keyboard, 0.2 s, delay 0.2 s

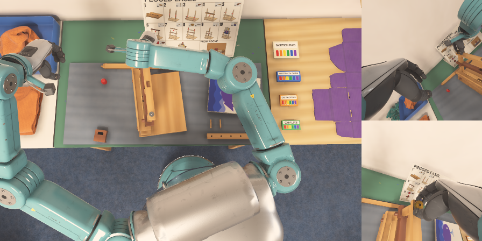R -123 821 390, -20 98 -3, 38 10 92, 20, tips 14 29 124, 25 63 125, 6 64 125. L -337 646 264, 0 100 0, -5 0 -100, 33, tips 15 -23 125, 24 -70 125, 7 -71 126. Base. Camera 1154, 0 98 18, 100 0 0

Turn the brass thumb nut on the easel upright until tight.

R> w1 i5 q23 j1 z11 thumb 1 -4 0 index 0 4 0 middle 0 4 0
